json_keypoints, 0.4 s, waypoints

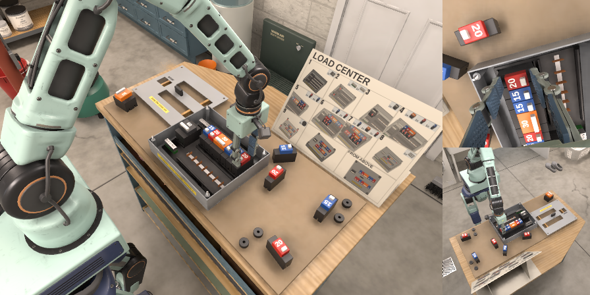R 496 -48 99, 0 1 -100, -100 1 0, 49. Base. Camera 80 -432 774, 43 50 -75, 75 -66 -1
{"arm": {"points": [495.5, -49.1, 218.9, 530.5, -48.3, 99.0, 461.2, -47.9, 98.8]}, "base": [0.0, 0.0, 0.000]}

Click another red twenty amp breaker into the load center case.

{"arm": {"points": [519.3, -92.8, 256.2, 555.9, -91.6, 136.0, 481.5, -92.7, 136.4]}, "base": [-0.1, 0.0, 0.000]}
